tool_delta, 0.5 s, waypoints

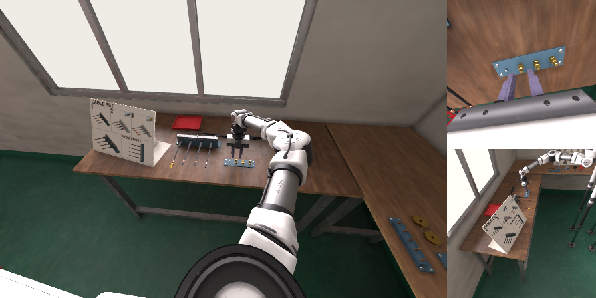R 72 654 592, -2 99 -17, 99 0 -10, 27. Base. Camera 1472, 0 71 70, 100 0 0

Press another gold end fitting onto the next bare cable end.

R505500536500500500500 B500500500
